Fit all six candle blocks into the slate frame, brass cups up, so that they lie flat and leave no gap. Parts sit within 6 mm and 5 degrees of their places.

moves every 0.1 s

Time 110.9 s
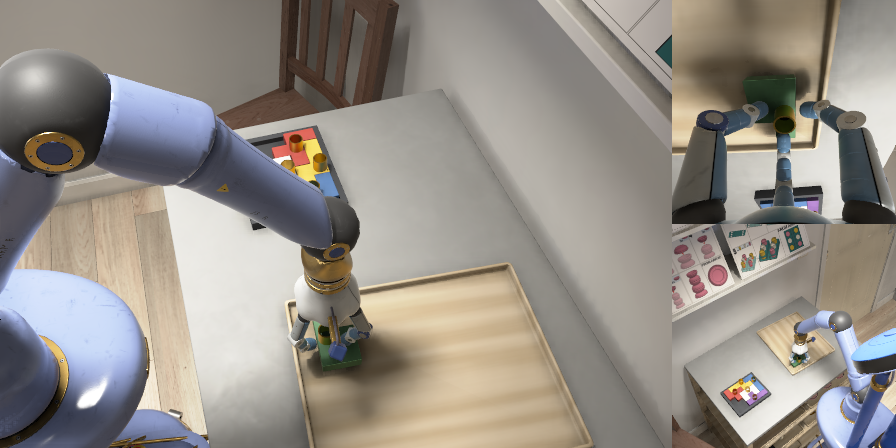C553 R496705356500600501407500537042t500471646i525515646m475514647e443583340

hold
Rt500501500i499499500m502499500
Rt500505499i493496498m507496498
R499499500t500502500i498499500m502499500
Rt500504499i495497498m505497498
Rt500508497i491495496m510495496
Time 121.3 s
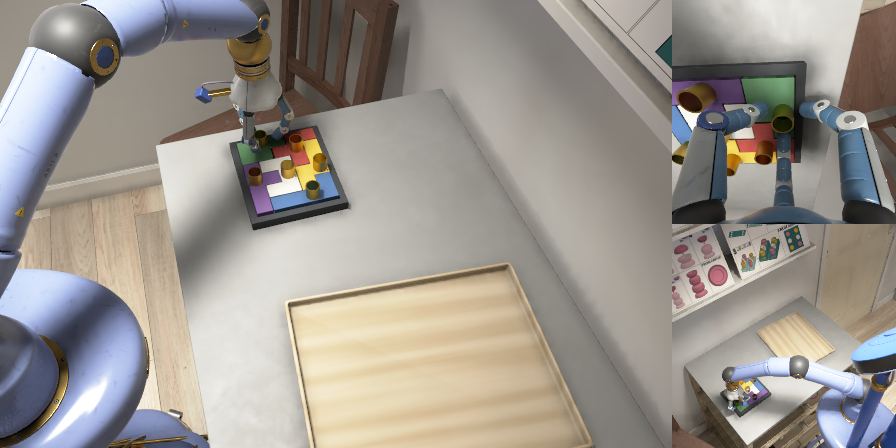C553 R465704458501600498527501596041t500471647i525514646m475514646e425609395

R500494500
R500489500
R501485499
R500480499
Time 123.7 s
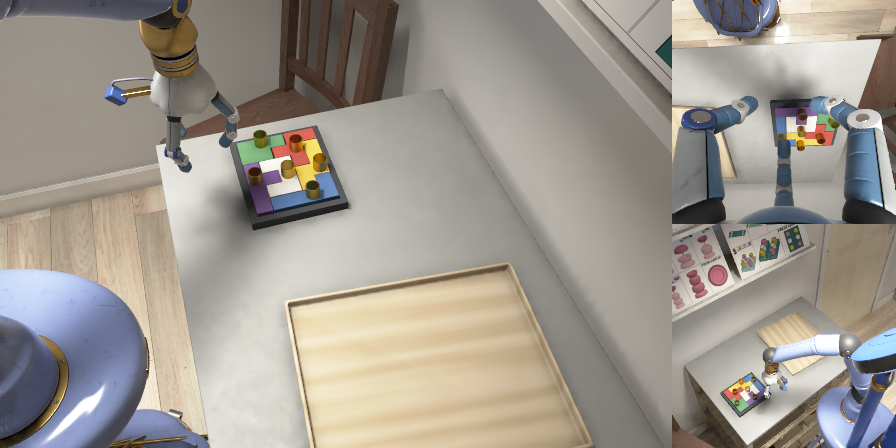C553 R446668416501600500527500596068t500458647i536521647m464521647e405570355

hold
hold
hold
hold
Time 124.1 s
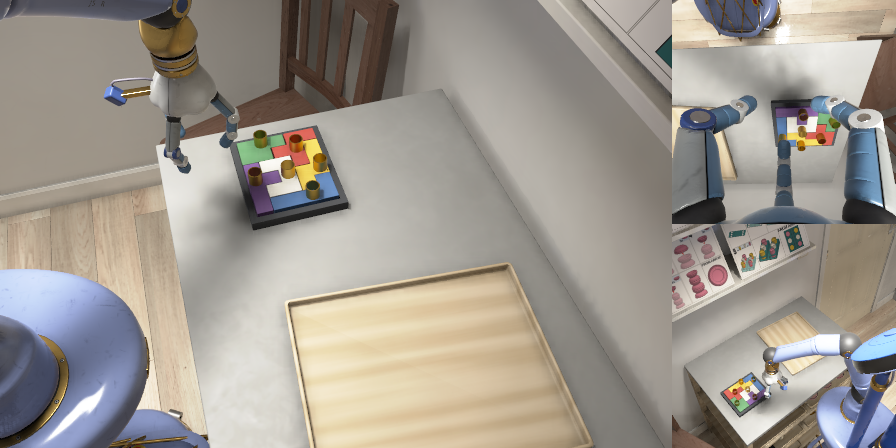C553 R446668416501600499527500596069t500457647i537522647m463521647e405570355

hold
hold
hold
hold
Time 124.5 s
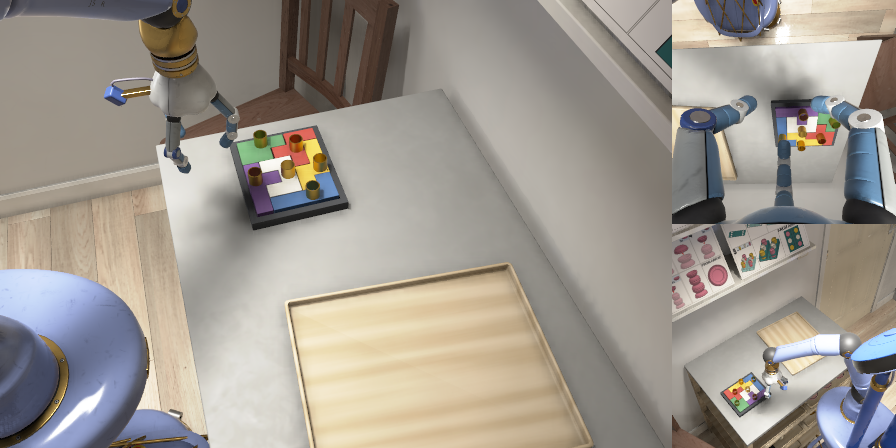C553 R446668416501600499527500596069t500457647i537522647m463521647e405570355

done
